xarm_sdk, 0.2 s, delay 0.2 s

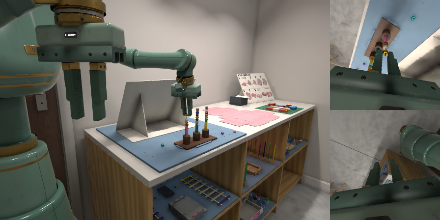R 417 -168 1073, 0 0 -100, -100 -8 0, 26. L 489 354 952, 6 18 -98, -95 32 0, 13. Base. Camera 607 -412 1142, -26 94 -23, 96 27 0
right.set_servo_cartesian([416.9, -168.3, 1073.3, 179.8, -0.1, -85.6])
right.set_gripper_position(198)
left.set_servo_cartesian([488.8, 353.9, 952.2, 179.9, 11.1, -108.7])
left.set_gripper_position(103)
base.move(0.0, 0.0, 0.0)

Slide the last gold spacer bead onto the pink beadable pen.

right.set_servo_cartesian([417.0, -168.1, 1073.5, 179.8, -0.1, -85.6])
left.set_servo_cartesian([489.5, 354.0, 943.9, 179.9, 11.1, -108.7])
left.set_gripper_position(81)
base.move(-0.1, 0.1, 0.0)
